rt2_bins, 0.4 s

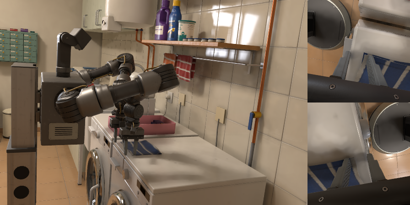R 363 -105 867, -1 0 -100, -100 0 1, 35. L 358 85 867, -1 0 -100, 100 0 -1, 35. Base. Camera -55 -1429 1375, 36 92 -18, 93 -35 8

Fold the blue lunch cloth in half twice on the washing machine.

0 125 128 128 127 130 128 181 125 128 128 129 129 128 181 128 128 128
